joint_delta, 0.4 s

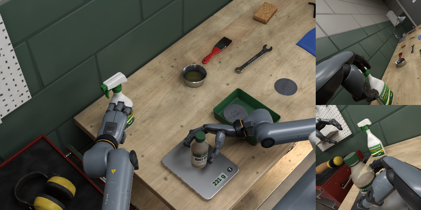R joints 2 60 -37 126 58 -14 60, 478 -74 988, -4 90 -44, 100 5 2, 83, tips 17 -2 124, 28 97 125, 6 98 125, -17 96 121. L joints 53 74 -51 112 104 -19 -19, 635 100 1159, 34 -47 -82, -47 66 -58, 60, tips 17 -8 123, 27 -84 125, 6 -85 124, -16 -85 121. Torso joints 744. Camera -23 583 2279, 45 -43 -79, -71 -71 -2

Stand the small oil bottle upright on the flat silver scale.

R510572496512566543487513t500489498i501509499m500508500r499511500 L501500499500498501502501t500500500i500499500m500500500r500499500
